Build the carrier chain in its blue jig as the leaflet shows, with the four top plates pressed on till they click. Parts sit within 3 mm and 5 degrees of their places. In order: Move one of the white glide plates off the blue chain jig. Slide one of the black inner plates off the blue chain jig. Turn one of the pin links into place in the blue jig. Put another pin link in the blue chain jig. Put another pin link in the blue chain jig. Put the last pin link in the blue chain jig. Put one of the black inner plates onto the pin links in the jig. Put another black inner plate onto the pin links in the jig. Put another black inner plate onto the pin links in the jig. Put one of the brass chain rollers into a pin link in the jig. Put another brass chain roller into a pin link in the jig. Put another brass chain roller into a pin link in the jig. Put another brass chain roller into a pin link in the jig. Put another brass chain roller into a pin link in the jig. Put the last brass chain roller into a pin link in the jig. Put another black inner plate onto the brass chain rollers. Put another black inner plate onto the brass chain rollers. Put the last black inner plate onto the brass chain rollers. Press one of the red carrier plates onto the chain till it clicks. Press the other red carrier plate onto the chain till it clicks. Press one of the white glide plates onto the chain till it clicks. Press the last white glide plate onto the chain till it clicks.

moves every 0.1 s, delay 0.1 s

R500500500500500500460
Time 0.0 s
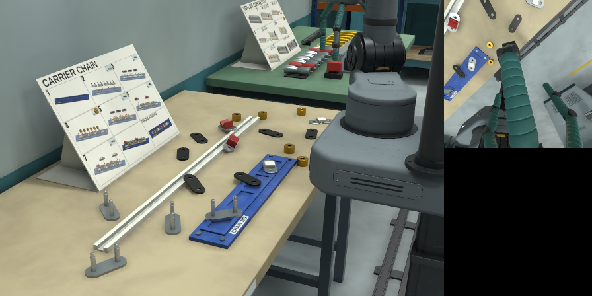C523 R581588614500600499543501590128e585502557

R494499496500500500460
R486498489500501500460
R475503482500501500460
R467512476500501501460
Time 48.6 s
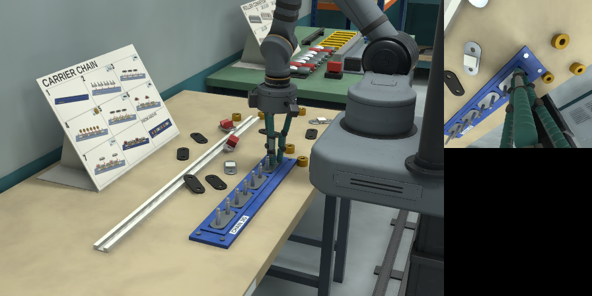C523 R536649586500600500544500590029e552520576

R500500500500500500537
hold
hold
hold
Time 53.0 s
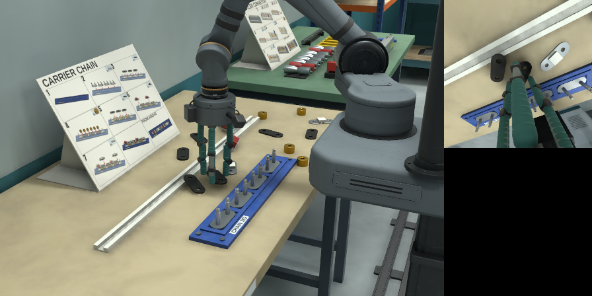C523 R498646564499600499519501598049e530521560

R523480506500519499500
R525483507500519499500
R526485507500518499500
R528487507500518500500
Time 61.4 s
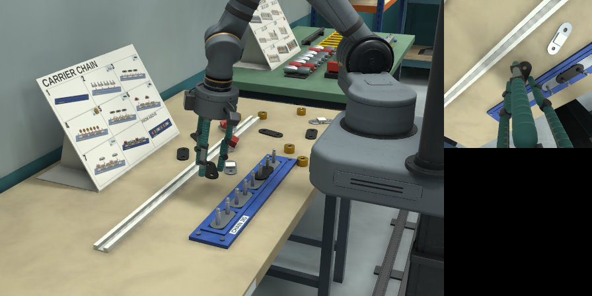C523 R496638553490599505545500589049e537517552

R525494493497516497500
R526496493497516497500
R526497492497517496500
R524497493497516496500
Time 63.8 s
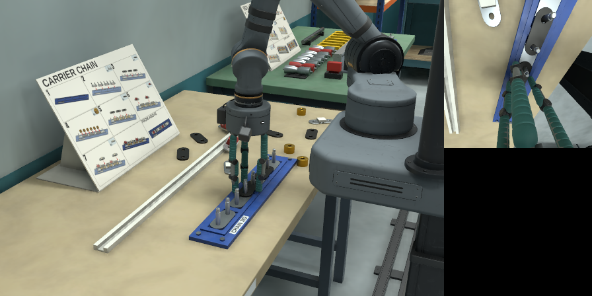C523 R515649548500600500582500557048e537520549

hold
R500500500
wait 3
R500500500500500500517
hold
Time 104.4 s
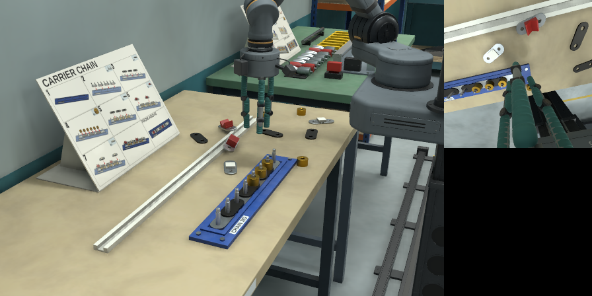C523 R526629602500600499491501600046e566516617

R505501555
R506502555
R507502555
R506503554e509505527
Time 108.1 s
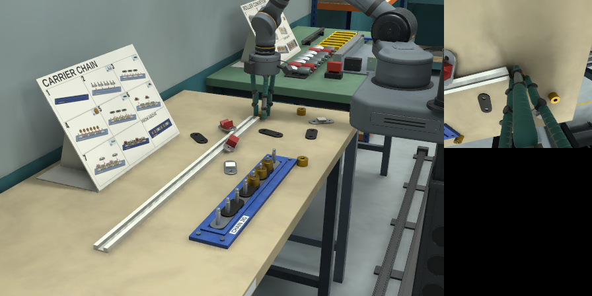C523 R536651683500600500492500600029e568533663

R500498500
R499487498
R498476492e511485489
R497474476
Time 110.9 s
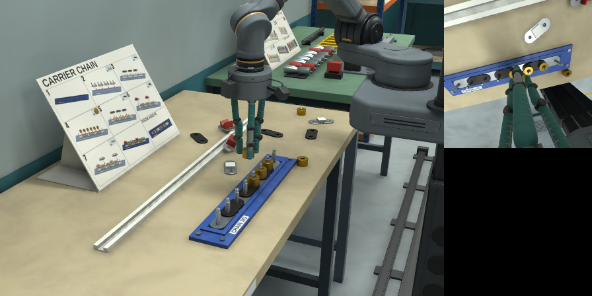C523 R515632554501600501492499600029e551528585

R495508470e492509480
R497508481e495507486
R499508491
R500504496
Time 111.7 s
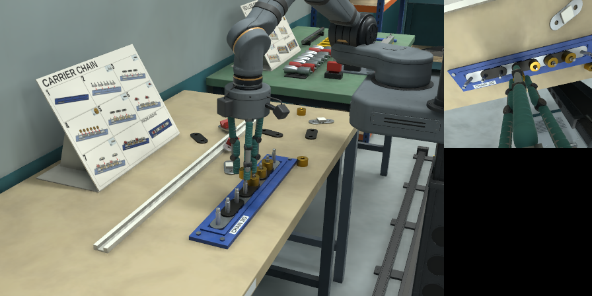C523 R513636542500600500492500600029e548533578

hold
R500503500
R500507500
R500508500
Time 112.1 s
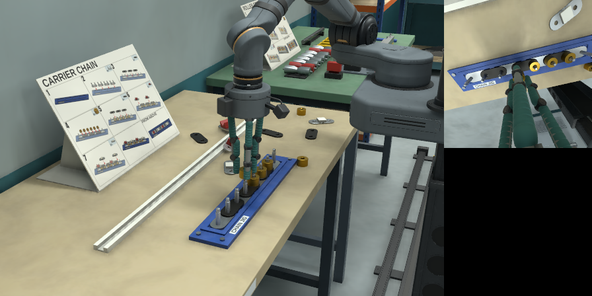C523 R513638542500600500492500600029e548533578

R499508500
R500508500
R500509500
R500510501
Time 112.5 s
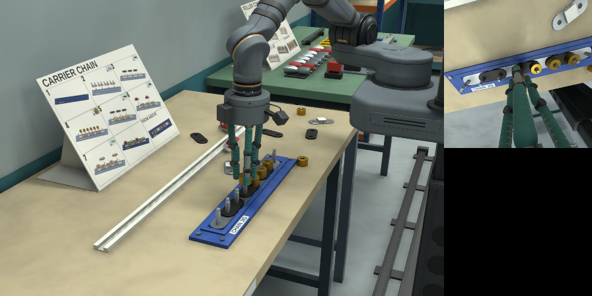C523 R513641542500600500492500600029e547535577

R500512501
R500512501
R500510500
hold
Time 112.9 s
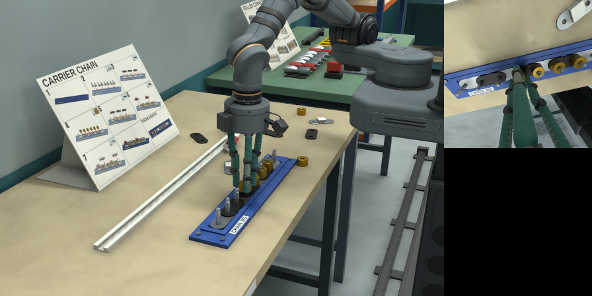C523 R513646542500600500492500600029e546538576

R500501500
hold
hold
R500500500
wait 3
R500500500500500500517
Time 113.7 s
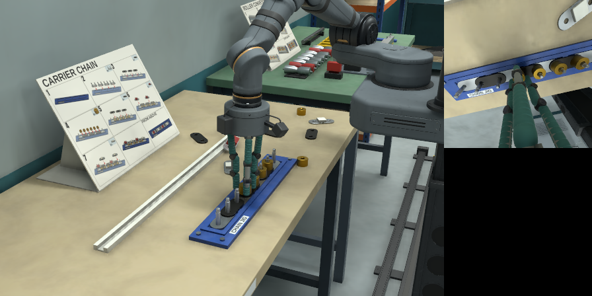C523 R513646542500600500492500600029e546538576

hold
hold
hold
hold
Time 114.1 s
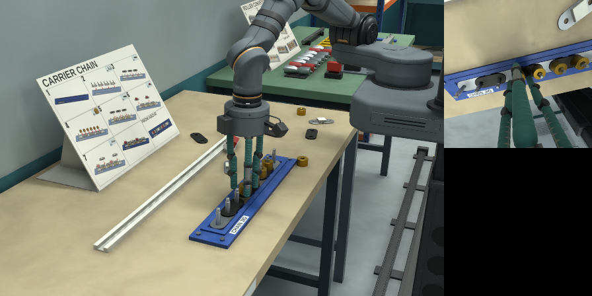C523 R513646542500600500492500600046e546538576

hold
R500496500500499500500
R500486500500498500500
R504478504500494500500
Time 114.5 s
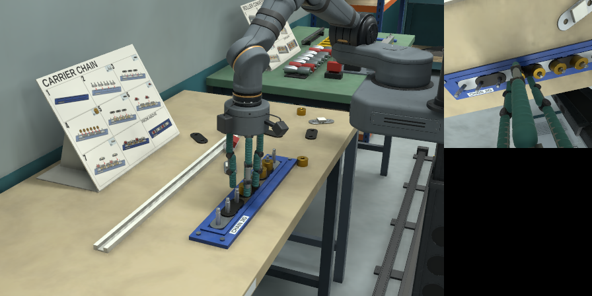C523 R513644542500600500491500600046e546537577

R511476512500488500500
R517479521500484500500
R522485527501482500500
R526492530501482499500
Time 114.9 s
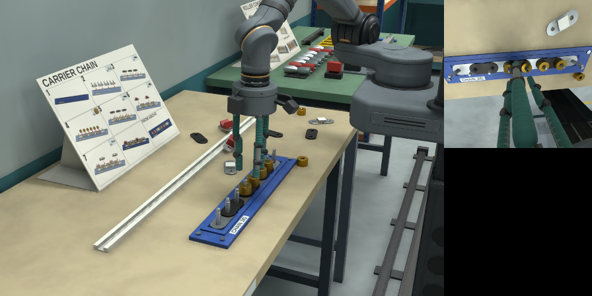C523 R522635552499600500466500594046e554527584

R528497532501482499500
R528499533501482499500
R528501533501481499500
R528503533500482499500
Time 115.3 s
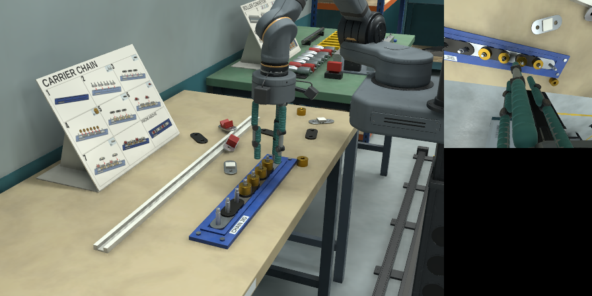C523 R532634564499600500444499583046e563520593

R528505533500482499500
R528506533501482499500
R527508532501482499500
R526510530501482499500
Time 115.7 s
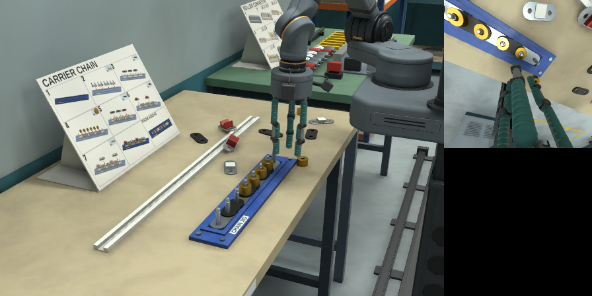C523 R545637578500600500424500564046e570516601

R524512528501483499500
R520514524501485499500
R515514518501487499500
R510512512500490499500e500507501
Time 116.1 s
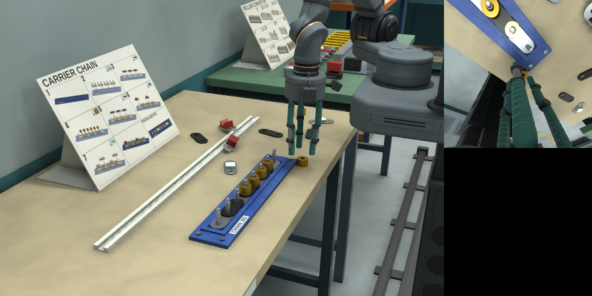C523 R554643588500600501411500545046e573516603

R505509506500494500500
R502506502500496500500
hold
hold
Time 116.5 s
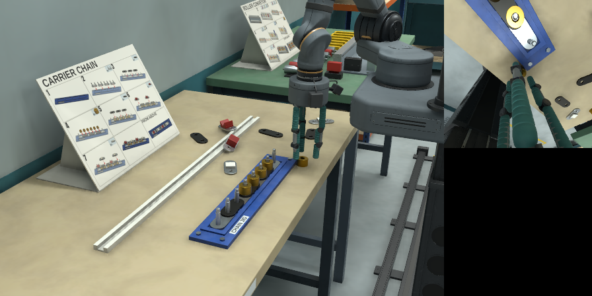C523 R555646589501600501408500538046e572518603

hold
hold
R499503504500500501500
R498507507
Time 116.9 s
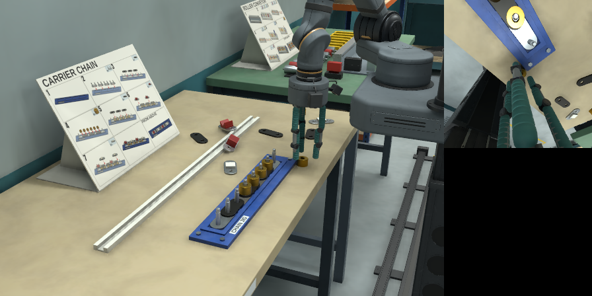C523 R555647590500600501408499538046e572518603

R499509505499500501500
R500508502
hold
R500501500
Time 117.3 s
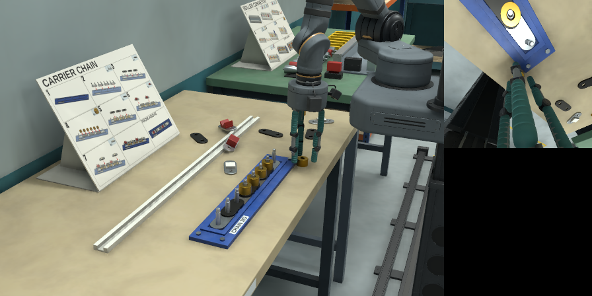C523 R555649591499600500408499538046e571520603

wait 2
R500500500500500500460
R500500500500500500460
R500500500500500500460
R500500500500500500460
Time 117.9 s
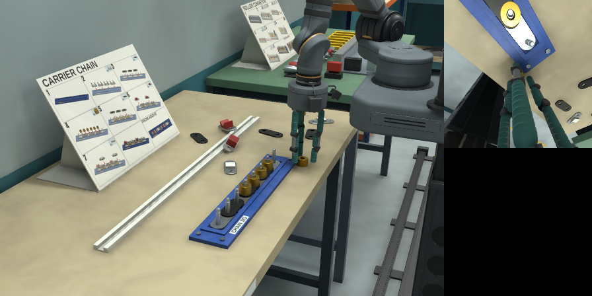C523 R555649591499600500408499538032e571520603

hold
hold
hold
hold
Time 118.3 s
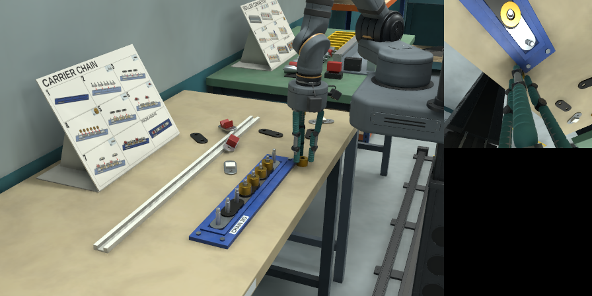C523 R555649591499600500408499538029e571520603

R499493499
R498480497
R492471489
R482469475
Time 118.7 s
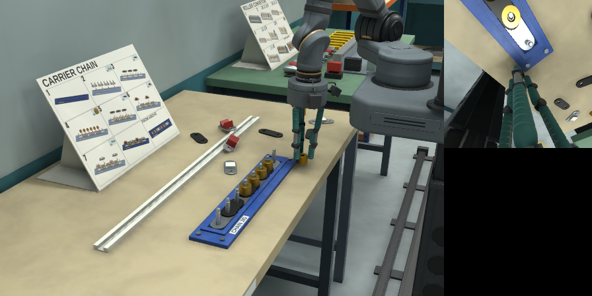C523 R553642589499600500408499538029e574515605

R473474464501501499500
R469480458
R468485457500501500500
R468488457
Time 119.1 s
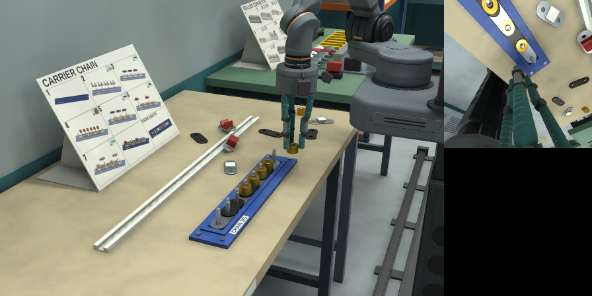C523 R541633573501600501408500540029e568515599

R468491457499501501500
R468493456
R467495456499501501500
R467497456e477517472
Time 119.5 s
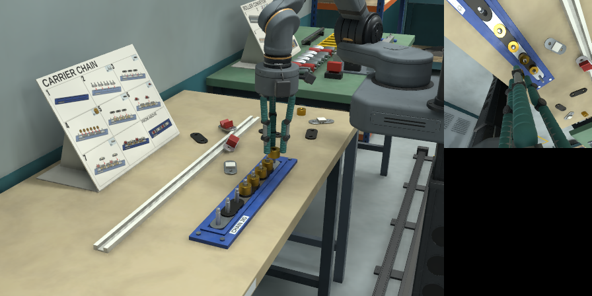C523 R528629557501600500409500541029e557520588

R468499457500501501500e478519471
R469501458
R473505463
R478508470499501501500
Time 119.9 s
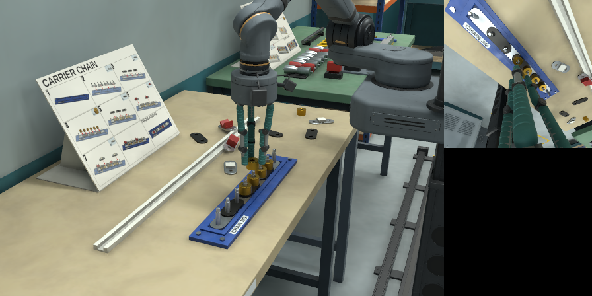C523 R513630537501600501409501542029e547529574

R484509480
R491510489
R496508495
hold
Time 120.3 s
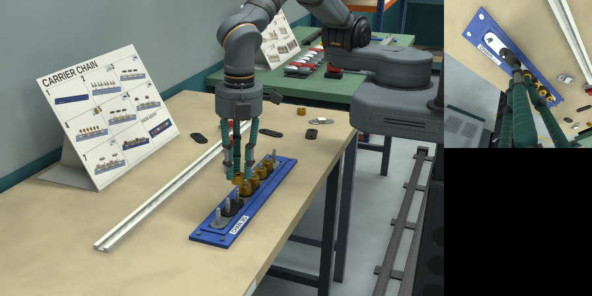C523 R508634531500600501410500543029e543533569

hold
hold
R500503501
R500507501
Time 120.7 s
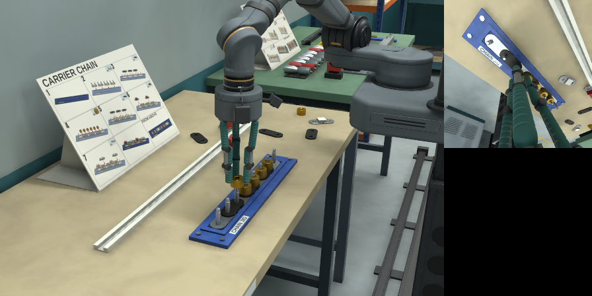C523 R508634531500600500410500543029e543533569

R500508500
R500508500
R500508500
R500509500
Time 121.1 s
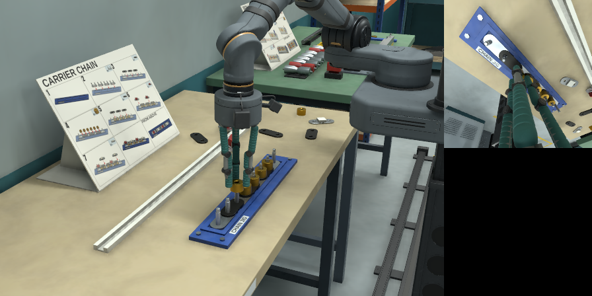C523 R508638531500600500410500543029e542535568

R500510500
R500512501
R500512501
R500510500
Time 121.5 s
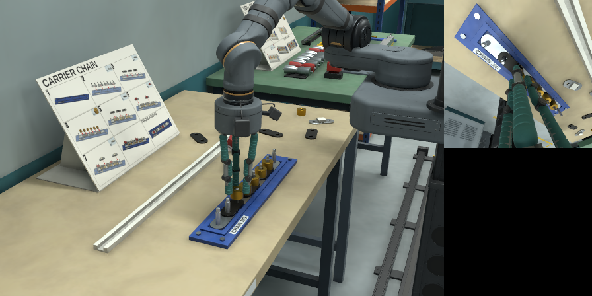C523 R508643531500600500410500543029e541538567

hold
R500501500
hold
hold
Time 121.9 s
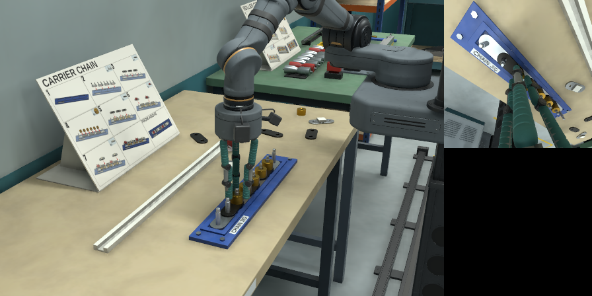C523 R508644531500600500410500543029e541539567

R500501500500500500517
hold
hold
R500500500
hold
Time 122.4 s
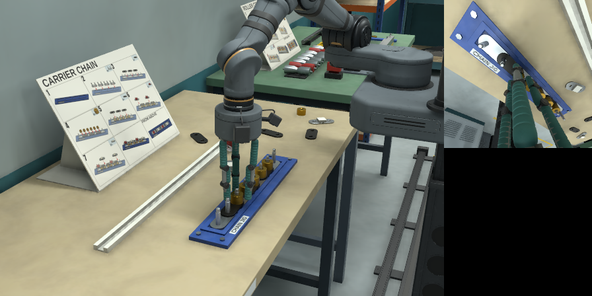C523 R508645531500600500410500543046e541539567

hold
R501494503500501500500
R503483508500503500500
R507476520500506500500
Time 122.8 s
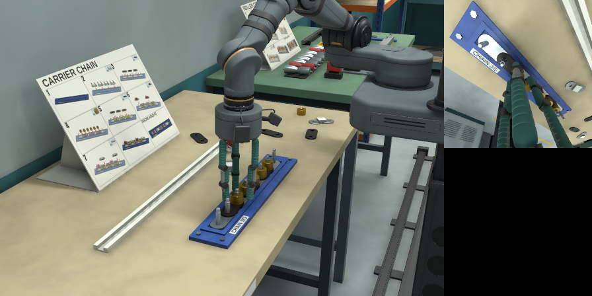C523 R508643532500600500410500544046e542536569

R513478536500509500500
R517484547500510500500
R518488551500510499500
R518491551500509499500
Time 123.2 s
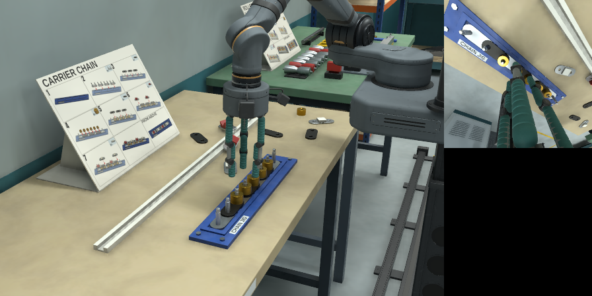C523 R514634548499600500416499555046e550526584

R518494550501509499500e520486535
R518495551501509499500
R519495552500509499500
R519497552500509499500
